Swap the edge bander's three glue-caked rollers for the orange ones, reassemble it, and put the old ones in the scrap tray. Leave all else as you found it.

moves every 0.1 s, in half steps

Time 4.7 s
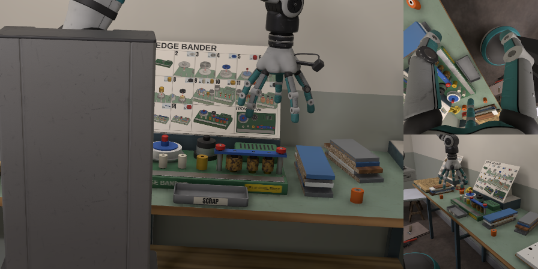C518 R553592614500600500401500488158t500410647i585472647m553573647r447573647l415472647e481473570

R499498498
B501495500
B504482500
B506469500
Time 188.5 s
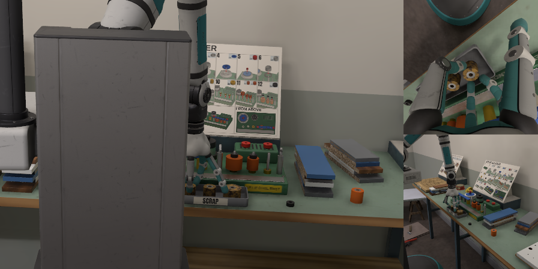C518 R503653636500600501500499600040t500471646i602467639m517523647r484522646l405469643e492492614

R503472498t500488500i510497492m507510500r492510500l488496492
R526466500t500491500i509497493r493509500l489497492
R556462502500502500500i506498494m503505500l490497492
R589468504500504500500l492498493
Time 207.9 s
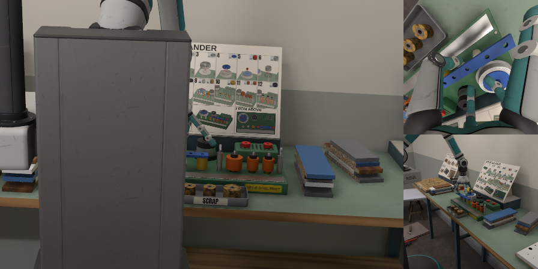C518 R489636669500600500500500600061t500461647i613463629m523531647r477532647l387464629e477488615

hold
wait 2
R502500499
hold
R503500498
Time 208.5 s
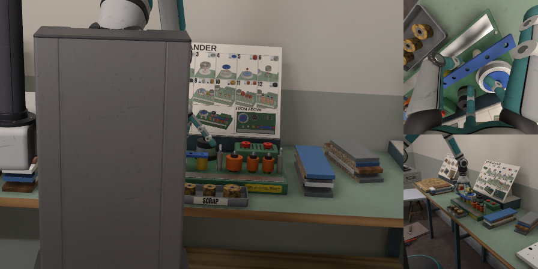C518 R489636670500600500500500600061t500461647i613463629m523531647r477532647l387464629e477489615

hold
hold
hold
R499512498t500503500m498497500r502497500
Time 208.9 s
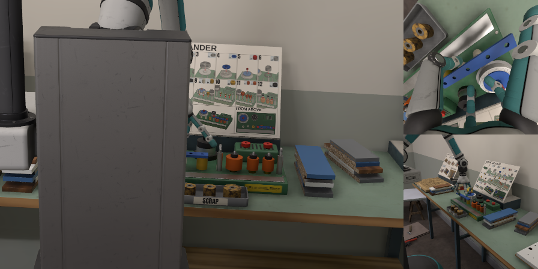C518 R490637670500600500500500600061t500461647i613463629m523531647r477532647l387464629e477489615

R498524497t500507500m496494500r504494500
R499530496t500510500m494492500r506492500
R501528497t500511500m493491500r507491500
R501516497t500511500m493490500r507490500
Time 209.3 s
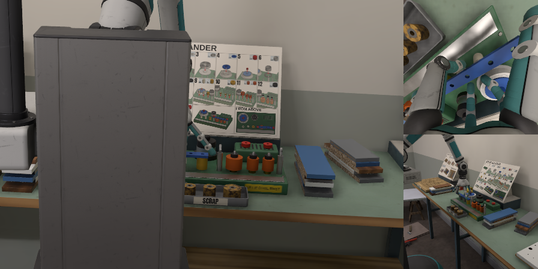C518 R490643669500600500500500600040t500473647i613463629m517523647r483523647l387464629e478492618

Rt500508500m495493500
Rt500505498i499501501m497496498r502496498l501500501
Rt500509495i496502503m495493496r505493496l504501504
Rt500515492i494502505m492489493r507490493l506502505
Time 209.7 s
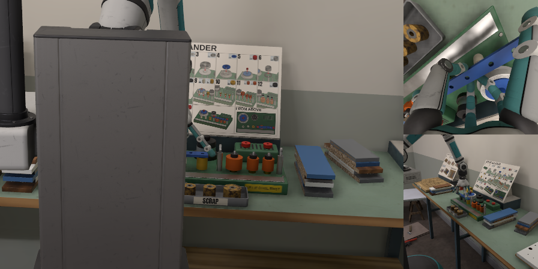C518 R489644669500600500500500600028t500478646i610464631m513518646r487518646l389464631e478493619

Ri494502505l506502506
R500496500i494502505m494490494l506502505
R500494500i494502505l506502505
R501490497i494502504l506502505
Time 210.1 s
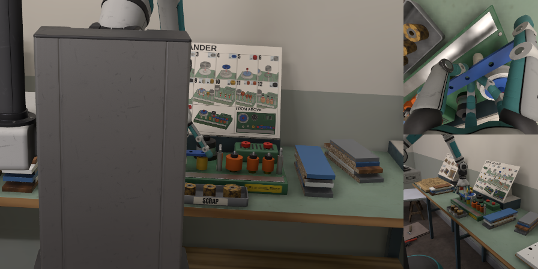C518 R489643669500600500500500600027t500479646i603467637m512518645r488518645l396466637e478493619

R502482496i494502504m495490495r505491496l506502504
R511460498i494502504l503501502
R523438499i493502504
R551440498i493502504l503501502
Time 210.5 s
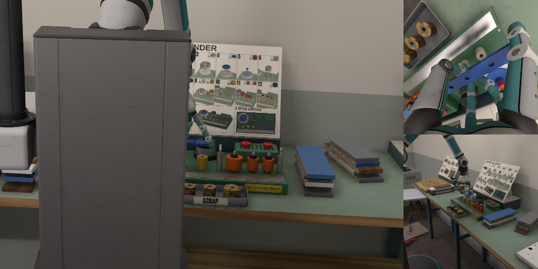C518 R493633669500600501500499600027t500479646i596469642m512518646r488518645l401468640e478488613

R579452496
R602470498i495502503m496489495r504490495
R619484499
R626492499
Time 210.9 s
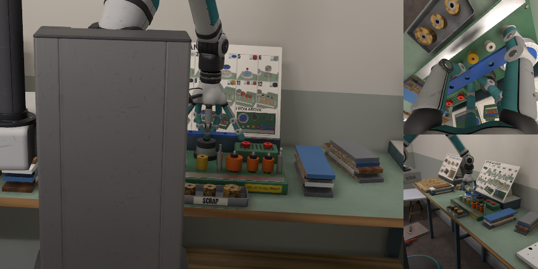C518 R517628669499600500500500600027t500479646i590471645m512518646r488518645l404469642e487487609

R626494499
R619498496
R605504496
R573512498
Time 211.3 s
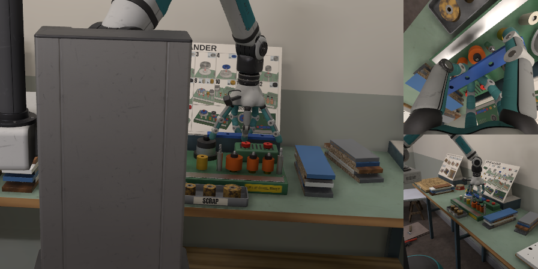C518 R542628669499600500500500600027t500479646i590471645m512518646r488518645l404469642e500493609

R542518499
R516516499
R503508498
hold
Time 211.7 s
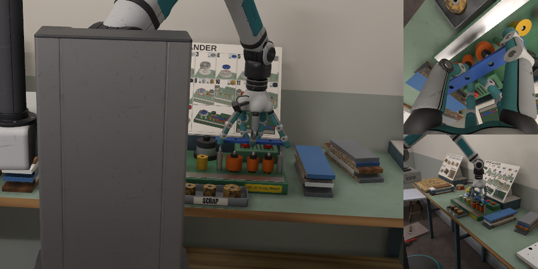C518 R545632669500600500500500600027t500479646i590471645m512518646r488518645l404469642e504496611

R496498498
hold
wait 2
Rm497489495r503490496
hold
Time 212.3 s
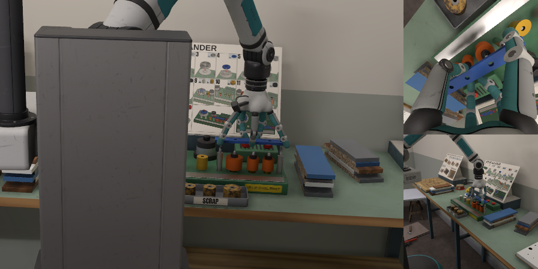C518 R545632669500600500500500600027t500479646i590471645m512517646r488518646l404469642e503496611

R498496497
hold
R498498497
hold
hold
